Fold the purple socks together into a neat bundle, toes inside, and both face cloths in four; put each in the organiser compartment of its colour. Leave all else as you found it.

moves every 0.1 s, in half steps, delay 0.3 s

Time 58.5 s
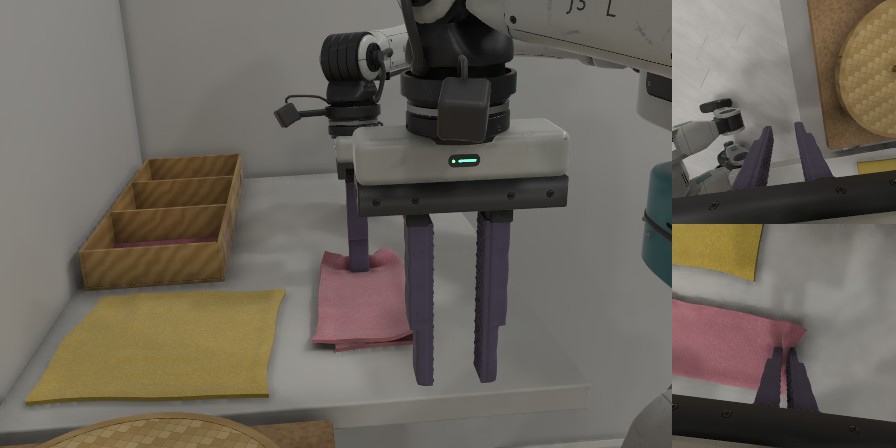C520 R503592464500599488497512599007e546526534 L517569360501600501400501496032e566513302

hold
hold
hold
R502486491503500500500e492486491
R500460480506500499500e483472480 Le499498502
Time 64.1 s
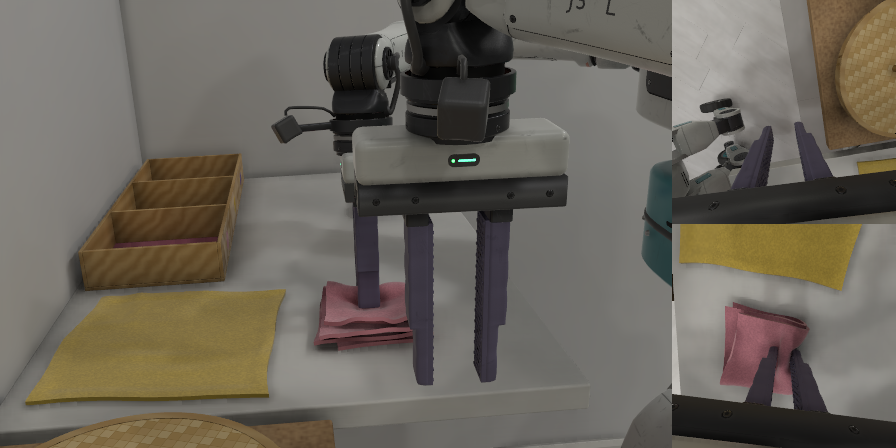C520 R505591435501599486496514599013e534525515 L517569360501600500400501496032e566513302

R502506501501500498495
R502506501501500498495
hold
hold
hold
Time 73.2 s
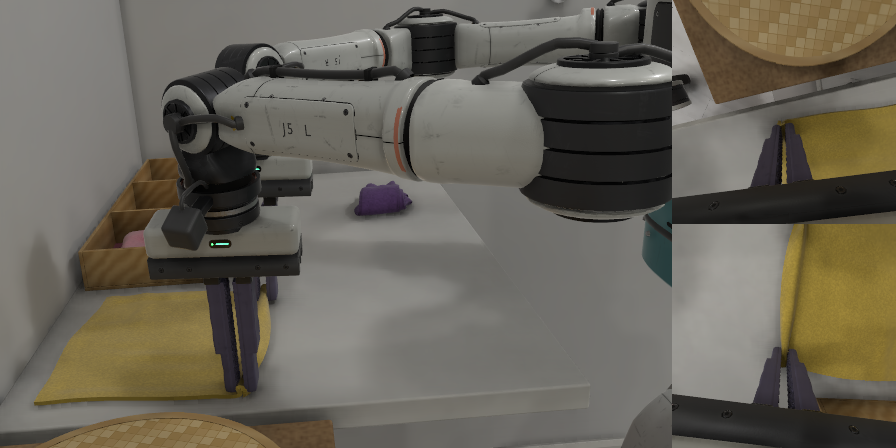C520 R474593446499600491400499501009e530527502 L473593398500600509400500500006e537525351

hold
hold
hold
R516484505 L514486501
R538462509 L535464506
R564452515 L562450517
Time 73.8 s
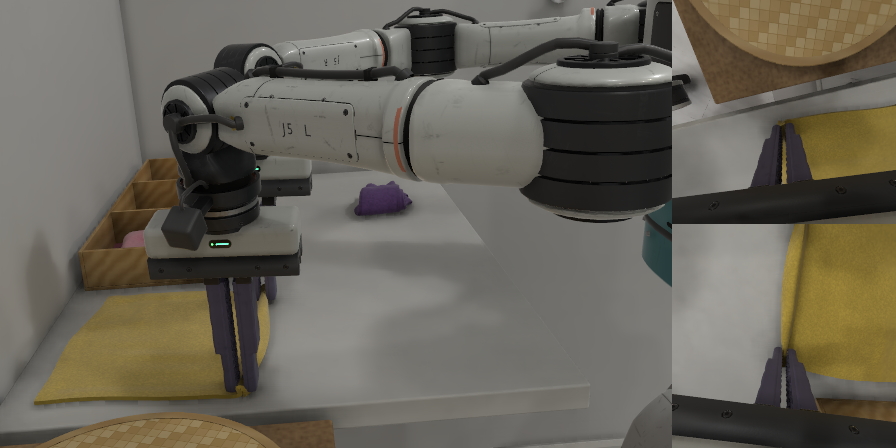C520 R474593446499600491400499500007e530527502 L473593398500600509400500500006e537525351

R586456525 L586452525e515472446
R606468535 L606464532e515470454
R618476539 L621472538
R623478542 L628478539
R613476539 L614478538
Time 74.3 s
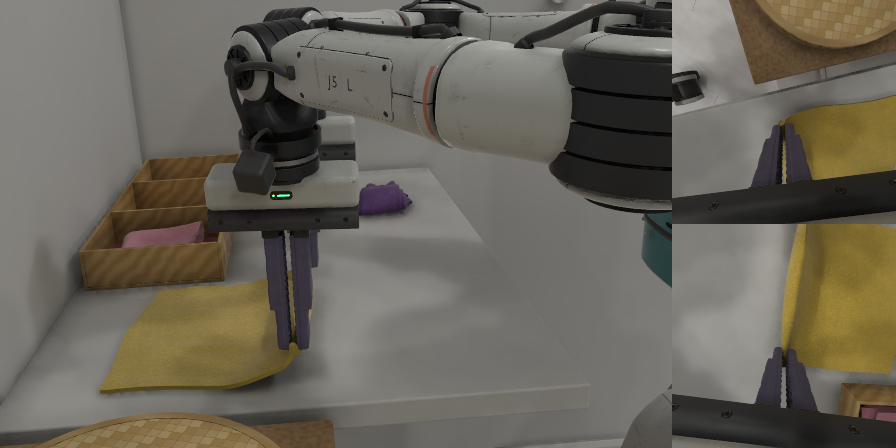C520 R487584449499600492400499500007e534523514 L485584401500600509400500500005e539520341

R550466530 L548468529
R480456520 L478456519
R444460511 L446460509e491476536
R443470502 L446470505
R466482499 L467484500
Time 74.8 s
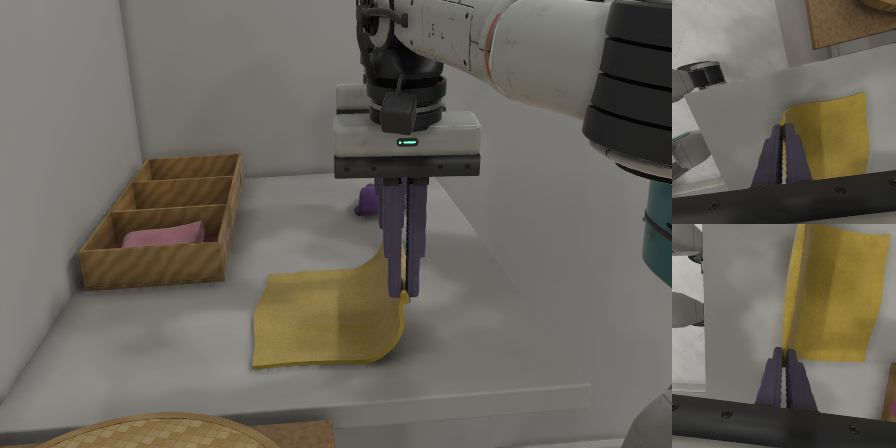C520 R513575460498600491400498500007e546521533 L511575411499600509400499500005e542515335

hold
hold
L500500500
hold
hold
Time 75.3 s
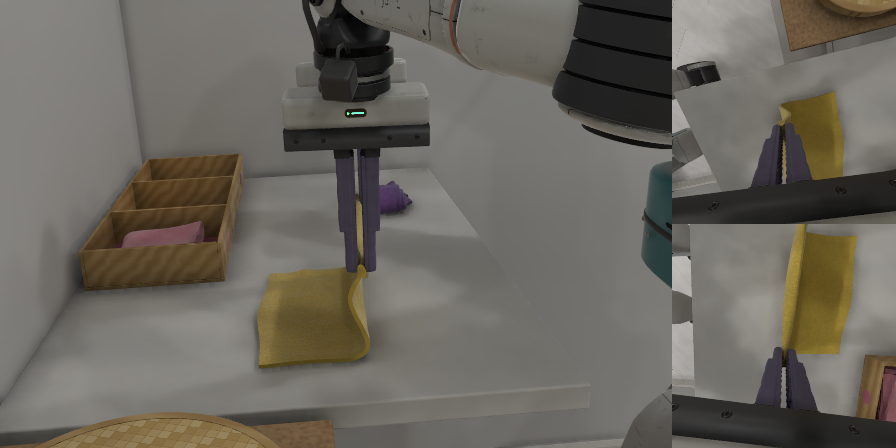C520 R504569460500600491400500500007e542518528 L502569412501600509400501500005e540511341

R474512501 L478514499500498500500
R449528502500498500500 L454530498
R431544499500496500500 L439544494500496500500
R428550496500496500500 L438550493500496500500
R438552496 L446554495500496500500
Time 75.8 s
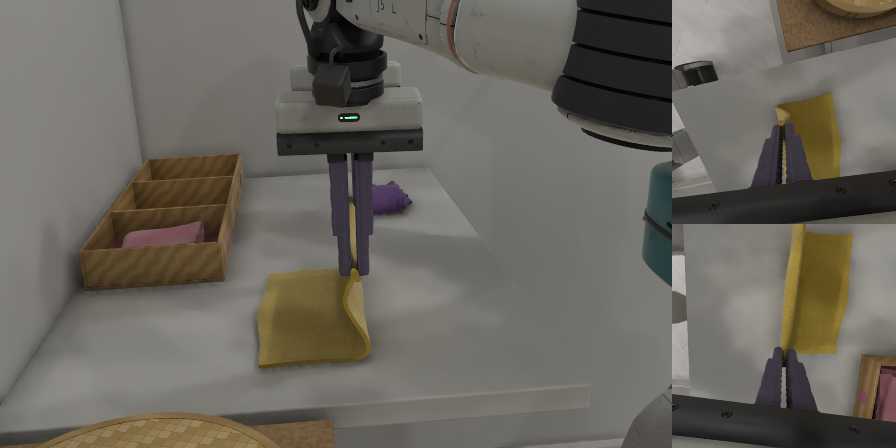C520 R500571460500600491400500500007e542519528 L499571412501600509400501499005e540512342

R454552498500498503525 L457554498499496502526
R466550499500496503500e489512482 L467550498
R473542500 L474544498
R484524498 L484528498
hold
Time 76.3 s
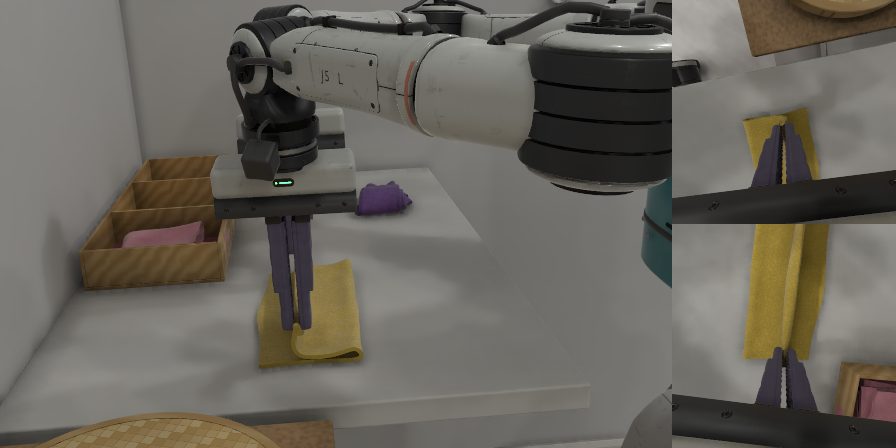C520 R484585460501600491400501497007e536524519 L485585411501600509400501496005e537520350

hold
R500500500 L500500500500498500500
L500500500
hold
hold
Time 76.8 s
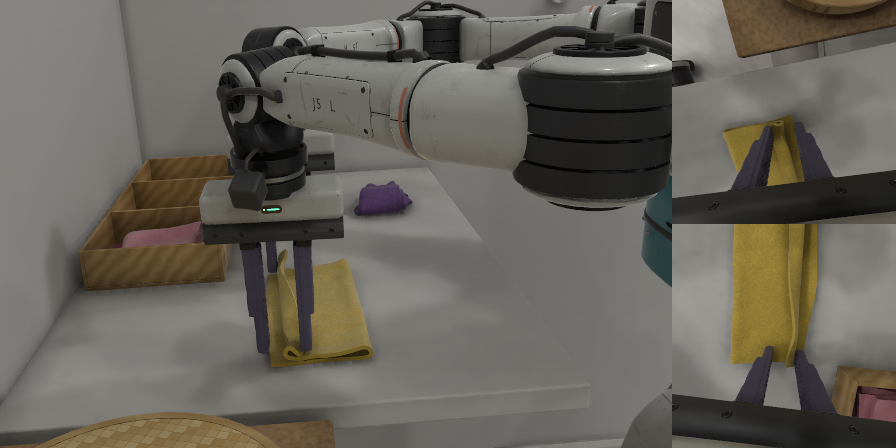C520 R481589459500600492400500496032e535526517 L482590411500600509400501496031e537523352

hold
R500472500 L498476499
R502448501500506500505 L498452493e502468497
R506456502500534497500 L511440476
R508482503499564494504 L528442456498500499500
R509494502499580492500 L543444435497500500500
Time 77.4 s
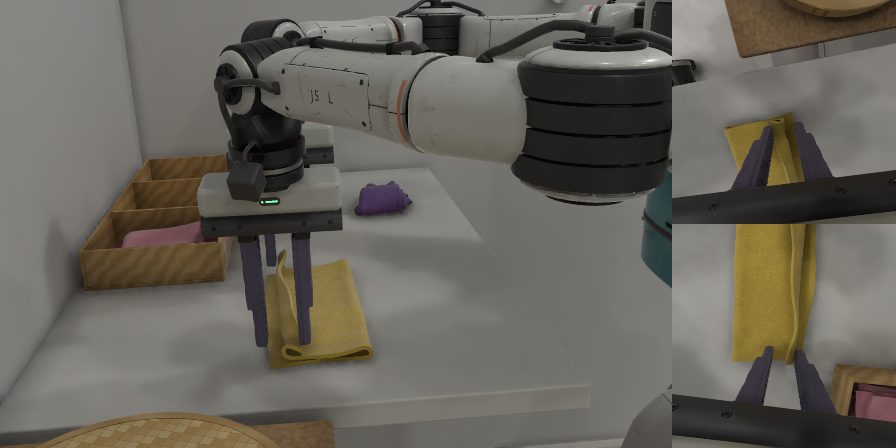C520 R481585459500600492400500497032e535525517 L482587411501600509400501495031e537522352

R509496502497588490506 L557448418496500499500
R510498503499590492500 L564456411496500499500
R510498503499588492503 L564466411494500498500e543482412
R512498501497590490500 L566478412e549482417
R513500502498588489500 L569490411495500496500
